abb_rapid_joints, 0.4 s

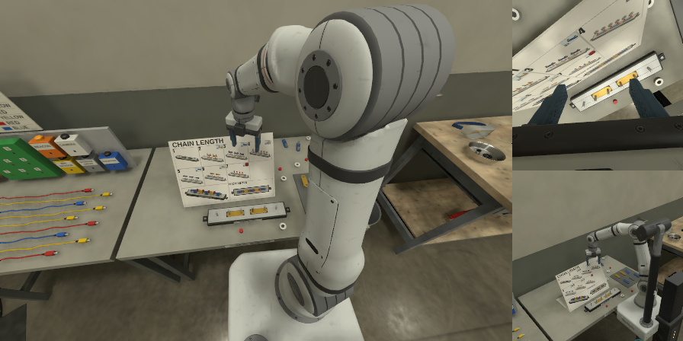R joints -18 10 108 0 62 44, 488 142 1144, 0 0 -100, -42 -91 0, 80. Torso joints 552. Base. Camera 0 144 1580, 64 -5 -76, -8 -100 0
MoveAbsJ [-18.4,10.1,108.2,-0.3,61.6,43.5], vmax, fine, tool0;
g_MoveTo 80.0;
Set_torso [552.5];
Set_base [0.0,0.0,0.0];

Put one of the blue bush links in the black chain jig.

MoveAbsJ [-13.3,19.3,90.8,-0.1,70.0,50.1], vmax, fine, tool0;
Set_base [0.2,0.0,0.0];
